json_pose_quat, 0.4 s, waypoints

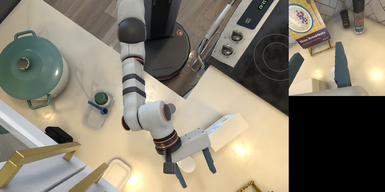R 768 -123 303, 89 25 -38, 27 -96 0, 78. Camera 617 -210 936, -15 3 -99, 16 99 0
{"arm": {"position": [0.768, -0.123, 0.303], "rotation": [0.078, -0.823, -0.114, -0.551], "gripper": 0.078}}

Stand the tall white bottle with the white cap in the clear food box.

{"arm": {"position": [0.765, -0.112, 0.184]}}
